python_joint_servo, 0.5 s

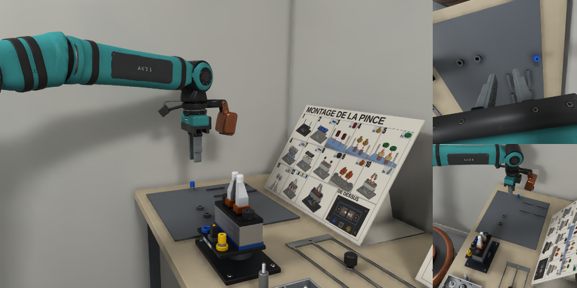R joints -18 6 90 0 85 28, 685 206 135, 0 0 -100, 17 98 -1, 28. Camera 221 -653 364, 52 83 -19, 85 -53 -1
arm.servo_j([-0.320, 0.101, 1.562, -0.004, 1.479, 0.494])
arm.gripper.move(0.028)

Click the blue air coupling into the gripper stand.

arm.servo_j([-0.409, 0.200, 1.539, 0.002, 1.401, 0.583])
